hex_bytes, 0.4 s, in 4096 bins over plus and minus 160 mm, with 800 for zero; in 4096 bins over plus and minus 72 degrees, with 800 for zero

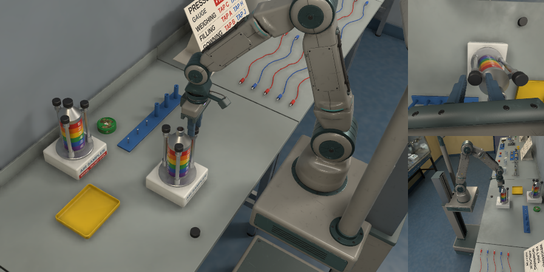R 53 1004 1026, 0 100 0, -41 0 -91, 35. Base. Camera 1249, 6 71 70, 100 -8 0

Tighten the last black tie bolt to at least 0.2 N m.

8017FB8177FF7F377FAEA800800800
